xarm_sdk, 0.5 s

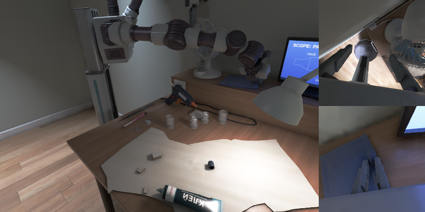R 769 -353 129, 48 51 -72, 69 -73 -6, 17. L 513 -5 397, 0 0 -100, 0 -100 0, 104. Camera 324 -1165 428, -4 90 -44, 100 1 -7
right.set_servo_cartesian([769.3, -353.0, 128.6, -175.4, -44.0, 40.2])
right.set_gripper_position(136)
left.set_servo_cartesian([513.4, -5.4, 397.1, -179.9, 0.1, 0.0])
left.set_gripper_position(850)

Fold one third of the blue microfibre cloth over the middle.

right.set_servo_cartesian([769.6, -353.7, 122.8, -176.0, -43.8, 40.6])
right.set_gripper_position(47)
left.set_servo_cartesian([514.0, -6.7, 397.1, -180.0, 0.1, 0.0])
